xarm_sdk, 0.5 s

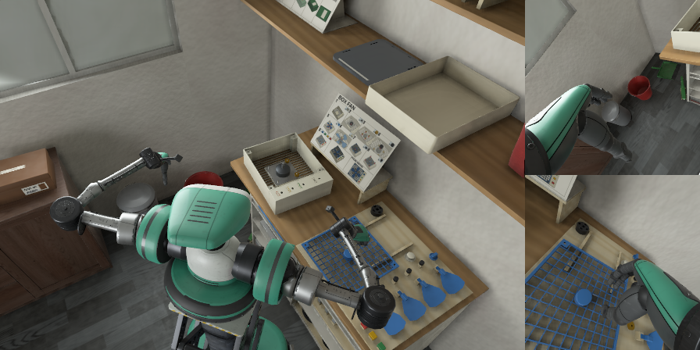R 401 -422 950, 2 0 -100, 70 -71 1, 38, tips 15 20 124, 24 73 125, 7 73 126, -10 40 66, -21 39 60. L 364 404 1096, 0 0 -100, -91 -42 0, 96, tips 15 12 123, 21 -106 124, 4 -106 125, -13 -107 122, -28 -104 102. Base. Camera -494 -364 2271, 62 24 -74, 35 -94 -1
right.set_servo_cartesian([401.0, -422.4, 950.1, 179.3, -0.9, 44.7])
right.set_gripper_position(335)
right.move_thumb(14.7, 20.4, 124.2)
right.move_index(23.8, 73.1, 125.3)
right.move_middle(6.7, 73.4, 125.5)
right.move_ring(-9.9, 40.4, 66.1)
right.move_little(-21.0, 39.1, 59.5)
left.set_servo_cartesian([364.1, 403.9, 1096.4, -179.8, 0.1, -64.9])
left.set_gripper_position(850)
left.move_thumb(15.1, 12.0, 123.1)
left.move_index(21.1, -105.7, 124.2)
left.move_middle(4.0, -106.2, 125.3)
left.move_ring(-12.5, -106.9, 121.5)
left.move_little(-28.1, -104.4, 102.2)
base.move(0.0, 0.0, 0.0)

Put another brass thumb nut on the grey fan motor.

right.set_servo_cartesian([402.1, -421.5, 950.0, 179.3, -0.8, 44.7])
right.set_gripper_position(336)
right.move_thumb(14.5, 20.2, 124.2)
right.move_index(23.8, 73.2, 125.3)
right.move_middle(6.7, 73.5, 125.5)
right.move_ring(-10.0, 40.5, 66.0)
right.move_little(-21.6, 38.8, 59.6)
left.set_servo_cartesian([365.3, 404.8, 1095.6, -179.8, 0.1, -64.9])
base.move(-64.7, -20.6, -5.3)
